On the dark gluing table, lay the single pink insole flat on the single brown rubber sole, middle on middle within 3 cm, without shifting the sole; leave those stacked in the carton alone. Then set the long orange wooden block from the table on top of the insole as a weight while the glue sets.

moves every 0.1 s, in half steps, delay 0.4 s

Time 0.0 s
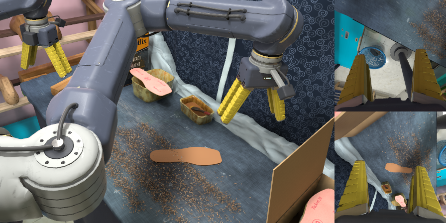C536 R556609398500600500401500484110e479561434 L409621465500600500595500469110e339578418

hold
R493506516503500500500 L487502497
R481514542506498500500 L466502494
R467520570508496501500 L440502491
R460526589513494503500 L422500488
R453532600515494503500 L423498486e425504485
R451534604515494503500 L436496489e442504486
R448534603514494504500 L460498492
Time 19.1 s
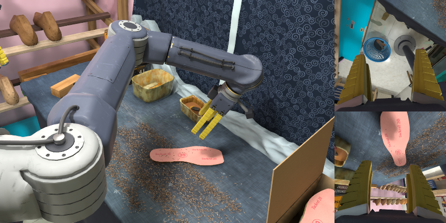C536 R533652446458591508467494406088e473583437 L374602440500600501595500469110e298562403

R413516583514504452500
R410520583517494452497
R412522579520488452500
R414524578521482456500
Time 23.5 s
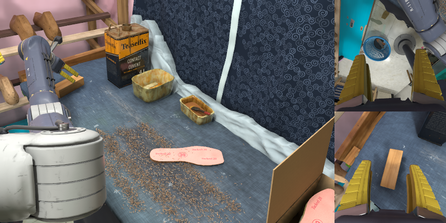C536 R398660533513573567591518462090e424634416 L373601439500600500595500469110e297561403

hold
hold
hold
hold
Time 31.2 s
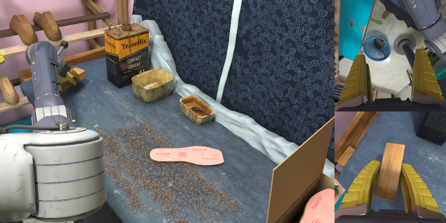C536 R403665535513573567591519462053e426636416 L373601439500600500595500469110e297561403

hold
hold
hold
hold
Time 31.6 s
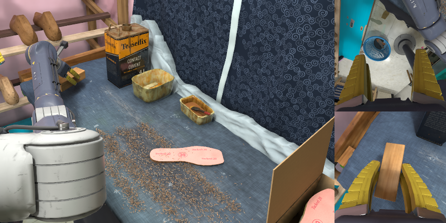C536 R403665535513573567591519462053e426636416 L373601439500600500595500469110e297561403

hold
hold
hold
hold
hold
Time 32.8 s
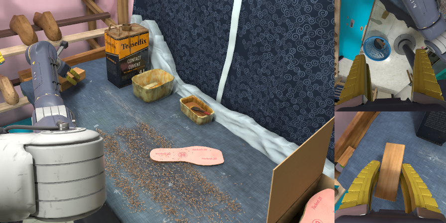C536 R403665535513573567591519462053e426636416 L373601439500600500595500469110e297561403

hold
hold
hold
hold
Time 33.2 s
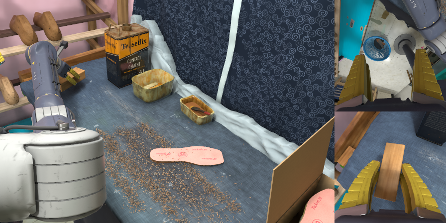C536 R403665535513573567591519463053e426636416 L373601439500600500595500469110e297561403

hold
hold
hold
hold
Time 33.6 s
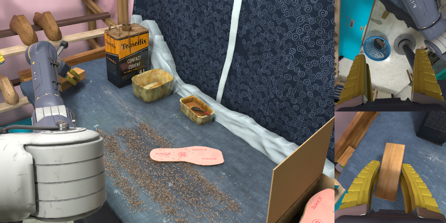C536 R403665535513573567591519462053e426636416 L373601439500600500595500469110e297561403

hold
hold
hold
hold
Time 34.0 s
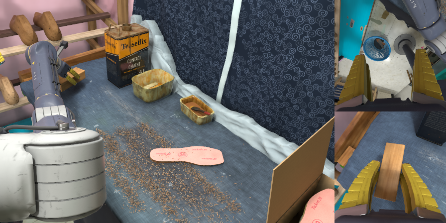C536 R403665535513573567591519462053e426636416 L373601439500600500595500469110e297561403

hold
hold
hold
hold
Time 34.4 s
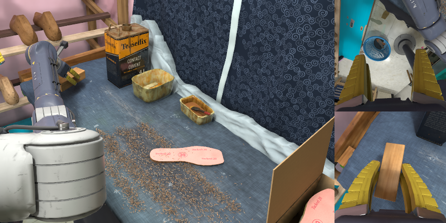C536 R403665535513573567591519462053e426636416 L373601439500600500595500469110e297561403

hold
hold
hold
hold
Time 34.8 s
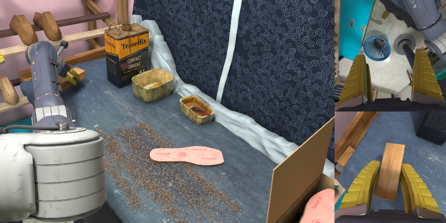C536 R403665535513573567591519462053e426636416 L373601439500600500595500469110e297561403

hold
hold
hold
hold
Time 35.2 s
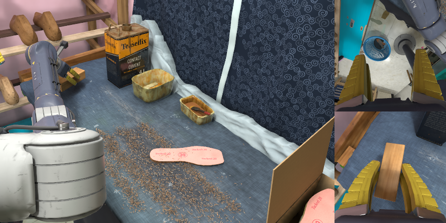C536 R403665535513573567591519462053e426636416 L373601439500600500595500469110e297561403

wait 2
R523498484500514500500
R548496467500526500500
R569494452500536500500
R580494443499544498500
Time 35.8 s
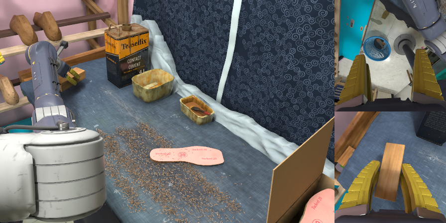C536 R403665535513573567591519462053e426636416 L373601439500600500595500469110e297561403

R586496441499548498500
R587498442499548498500e520532486
R588496439499548498500e522526489
R586492438499548498500
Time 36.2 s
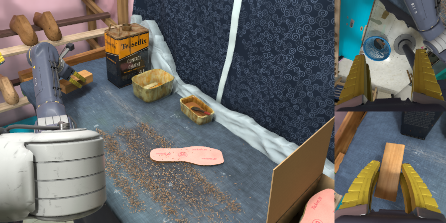C536 R413664527525573563582519446053e428642413 L373601439500600500595500469110e297561403

R583492438499548498500
R582494439499548498500
R581496437499548498500
R582496436499548498500
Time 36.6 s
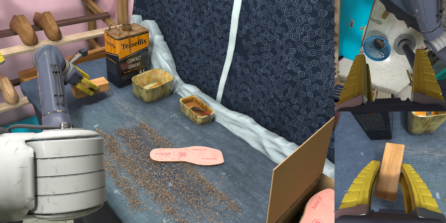C536 R431663515544573552560519422052e432650409 L373601439500600500595500469110e297561403

R583496438499548498500
R583496438497548500500
R583496438497548500500
R582496436499548498500
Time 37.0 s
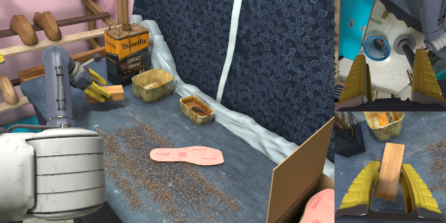C536 R450662500560573533528520406052e434655405 L373601439500600500595500469110e297561403

R582496436499548498500
R582496439499548498500
R583496440497548500500
R583498440497548500500
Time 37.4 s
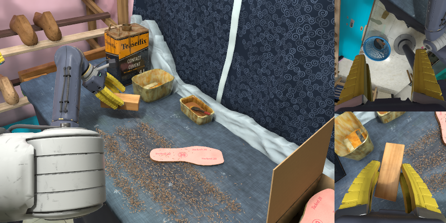C536 R465661489566574514499519402052e434656404 L373601439500600500595500469110e297561403

R583496438499546498500
R582494436499546498500
R581496435499548498500
R582498436497548500500
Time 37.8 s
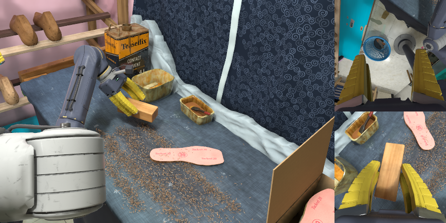C536 R483660477567574491467519408052e433655405 L373601439500600500595500469110e297561403

R582496436499546498500e519476526
R582494436499546498500
R578494437499546498500e527470532
R578496440500546500500e532464535
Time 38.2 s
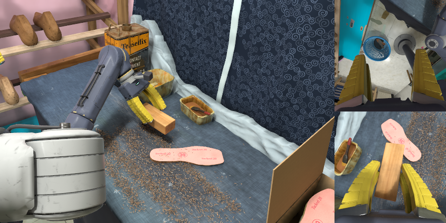C536 R499660464560574469438519424052e435653408 L373601439500600500595500469110e297561403

R577498443500546500500e538456539
R577504446499546498500e551462536
R574524448497542500500e557478525
R566546455500534500500e560498512
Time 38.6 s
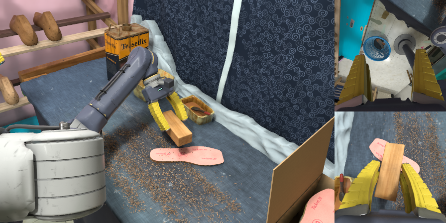C536 R516659451547574451417519448052e440648414 L373601439500600500595500469110e297561403

R541556471500520500500e538510499
R518556487500508500500e519518492
R503542497e507520489
R500528500e505516491
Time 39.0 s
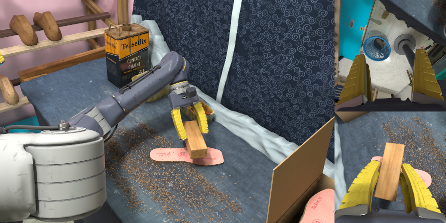C536 R532663439529573438405518476052e450641421 L373601439500600500595500469110e297561403

hold
R498506501
hold
hold
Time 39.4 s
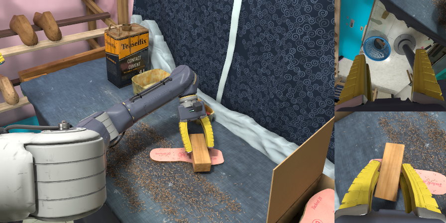C536 R536673437526573437403518482053e456644419 L373601439500600500595500469110e297561403

hold
hold
hold
hold
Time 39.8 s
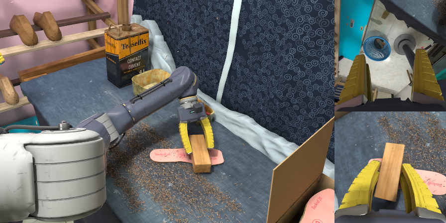C536 R536673437525573437403518482053e456644419 L373601438500600500595500469110e297561403

hold
hold
hold
hold
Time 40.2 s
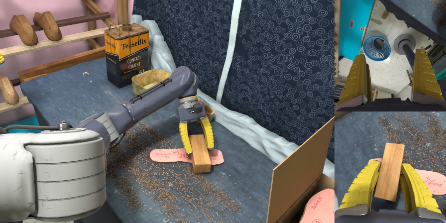C536 R536673437525573437403518482053e456644419 L373601439500600500595500469110e297561403

hold
hold
hold
hold
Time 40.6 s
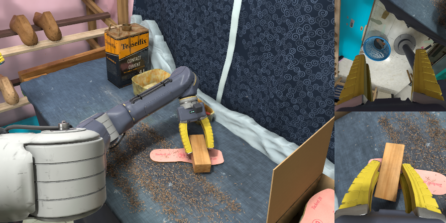C536 R536673437525573437403518482053e456644419 L373601439500600500595500469110e297561403

hold
hold
hold
hold
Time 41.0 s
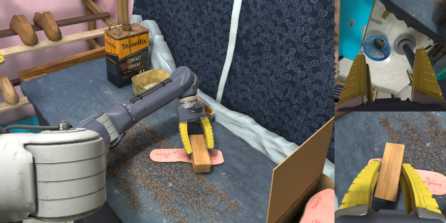C536 R536673437525573437403518482053e456644419 L373601439500600500595500469110e297561403

hold
hold
hold
hold
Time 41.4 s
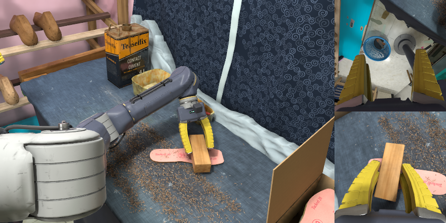C536 R536673437525573437403518482053e456644419 L373601439500600500595500469110e297561403

hold
hold
hold
hold
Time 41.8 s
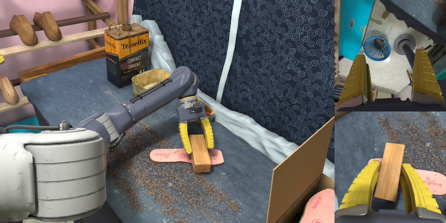C536 R536673437525573437403518482053e456644419 L373601439500600500595500469110e297561403

hold
hold
hold
hold
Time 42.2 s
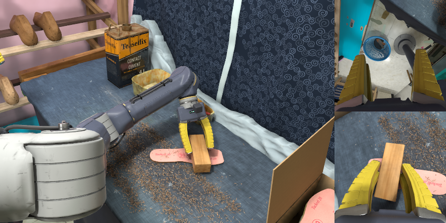C536 R536673437525573437403518482053e456644419 L373601439500600500595500469110e297561403

hold
hold
hold
hold
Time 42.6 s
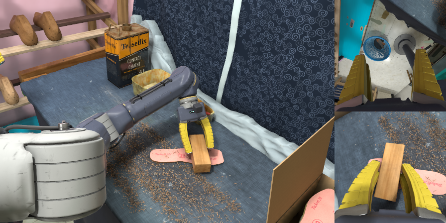C536 R536673437525573437403518482053e456644419 L373601439500600500595500469110e297561403

hold
hold
hold
hold
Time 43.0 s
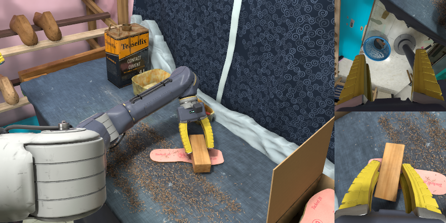C536 R536673437525573437403518482053e456644419 L373601439500600500595500469110e297561403

hold
hold
hold
hold
